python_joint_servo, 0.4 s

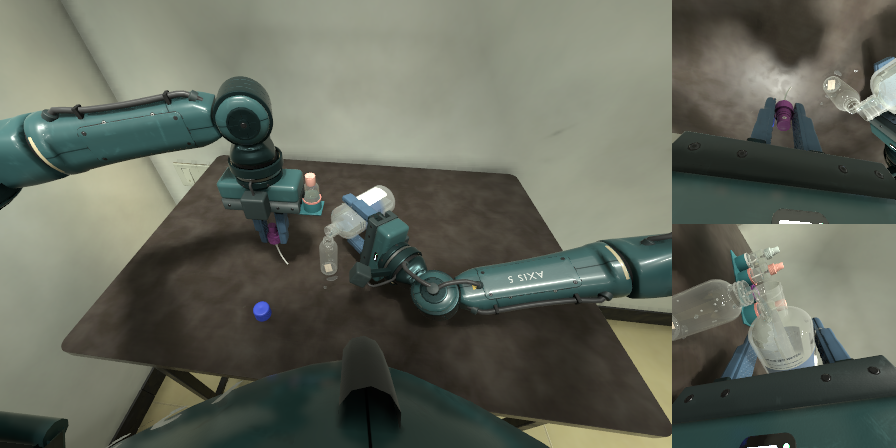R joints 79 35 -117 120 -41 -56 -147, 474 16 100, 77 64 -2, 8 -7 99, 64. L joints 91 41 -85 114 93 -95 72, 405 139 111, 0 0 -100, -1 -100 0, 22. Torso joints 269. Base. Head 5 45. Camera 110 7 442, 70 6 -71, 9 -100 0
right.servo_j([1.382, 0.607, -2.034, 2.093, -0.716, -0.969, -2.566])
right.gripper.move(0.064)
left.servo_j([1.588, 0.718, -1.483, 1.983, 1.621, -1.656, 1.261])
left.gripper.move(0.022)
torso.move(0.269)
base.move(0.000, 0.000, 0.000)
head.move(0.088, 0.786)

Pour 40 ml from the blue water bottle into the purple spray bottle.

right.servo_j([1.382, 0.607, -2.034, 2.094, -0.717, -0.970, -2.568])
right.gripper.move(0.054)
left.gripper.move(0.000)
